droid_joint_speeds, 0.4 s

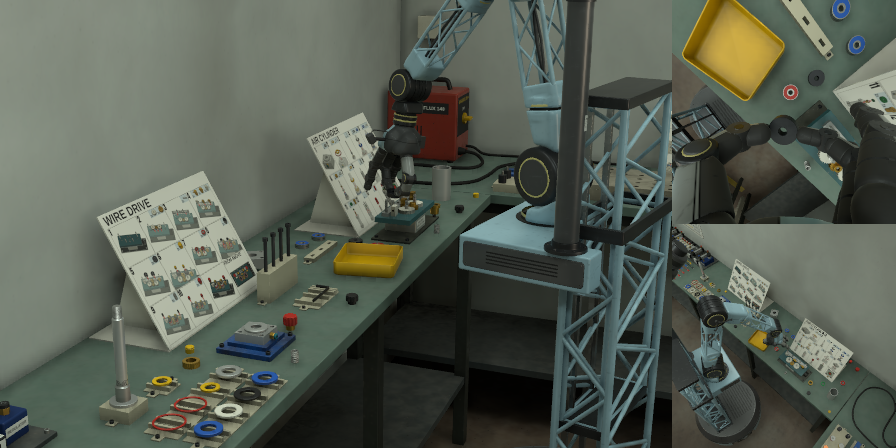R joints 18 7 10 134 11 35 15, 506 -31 153, 9 12 -99, 84 -54 1, 30, tips 0 -28 158, 30 95 176, 0 25 160, -30 100 175. Torso joints 480. Base. Camera -812 2098 809, 55 -78 -28, -82 -57 -1

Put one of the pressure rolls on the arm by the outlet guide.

[-0.04, 0.07, -0.28, -0.09, -0.09, -0.12, 1.08, 0.90, 0.000, 0.000, 0.000, 0.000, 0.000, 0.000, 0.000, 0.003, 0.005, 0.000, 0.000, 0.000, 0.000, 0.000, 0.000, 0.000]
